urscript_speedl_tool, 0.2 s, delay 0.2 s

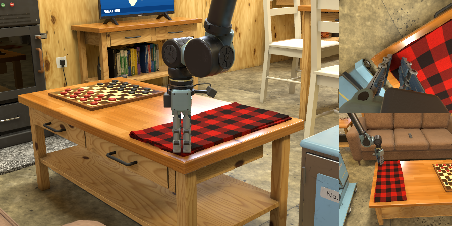R 22 425 1182, -1 100 0, 7 0 100, 27. Camera 903, -1 27 96, 100 3 0

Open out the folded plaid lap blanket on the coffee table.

speedl(in_tool([-0.003, 0.003, -0.001, 0.01, -0.03, -0.01]), a=5)
rq_move(198)
